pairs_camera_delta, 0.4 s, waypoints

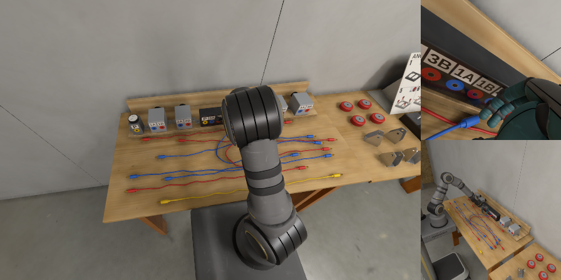R 116 -68 824, -1 56 83, 31 -78 54, 22, tips 12 22 105, 20 56 106, 5 57 105. Base. Head -9 55. Camera 1553, 0 -58 -82

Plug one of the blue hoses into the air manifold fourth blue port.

position x=-10 y=+3 z=+9 rotation rx=+0.4 ry=-15.4 rz=-25.4 grip=+1 thumb thumb_x=+0 thumb_y=+0 thumb_z=+0 index index_x=+0 index_y=+0 index_z=+0 middle middle_x=+0 middle_y=+0 middle_z=+0 | base forward=+0 left=+0 turn_left=+0.0 | head pan=+0.1 tilt=+0.0
